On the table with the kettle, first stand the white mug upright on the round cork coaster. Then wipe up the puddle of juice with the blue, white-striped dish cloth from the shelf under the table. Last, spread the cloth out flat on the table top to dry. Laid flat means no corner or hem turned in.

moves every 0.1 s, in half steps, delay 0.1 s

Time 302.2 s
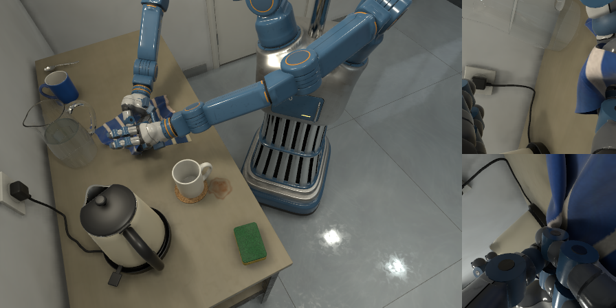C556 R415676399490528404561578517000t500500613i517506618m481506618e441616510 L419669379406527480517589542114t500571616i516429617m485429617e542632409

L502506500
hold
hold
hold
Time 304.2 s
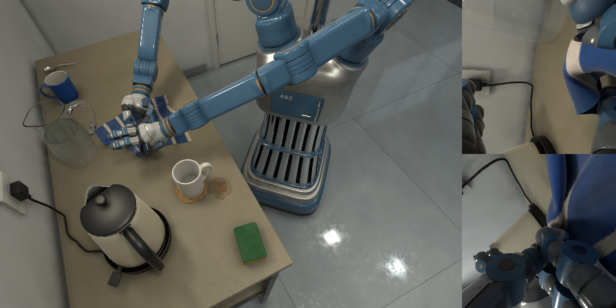C556 R415676399490528404561578517000t500500613i517506618m481506618e441616510 L418672379409534474525591533114t500571616i516429617m485429617e538627413

L503504490
L503504494
hold
hold
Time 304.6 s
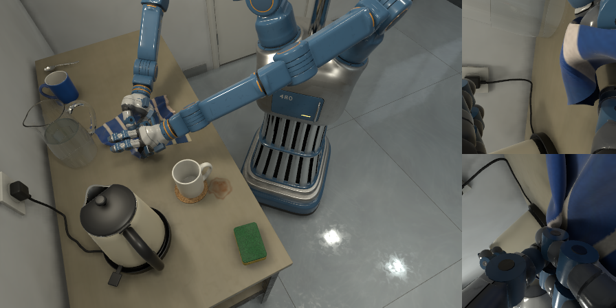C556 R415676399490528404561578517000t500500613i517506618m481506618e441616510 L419673378410534474525591532114t500571616i516429617m485429617e537628413

hold
R505502506 L498496498
R507502509 L496494496
R507502511 L496496498
R507502511 L498496498
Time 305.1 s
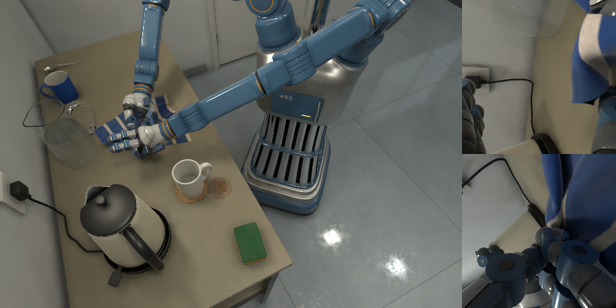C556 R416677401490528404561578517000t500500613i517506618m481506618e441616512 L418672377410534474525591532114t500571616i516429617m485429617e537628414

R509504509 L498494496
R509502509
R507502511 L498498498
R507502511 L498498498500502500500
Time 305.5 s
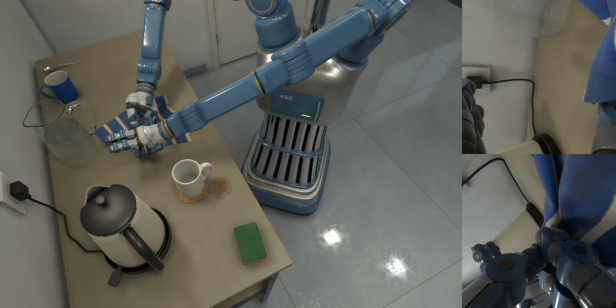C556 R418678403490528405561578517000t500500613i517506618m481506618e442617514 L418672377410534474525591532114t500571616i516429617m485429617e536629415

R507502511 L498498500
R507502511 L498498500
hold
L500498500
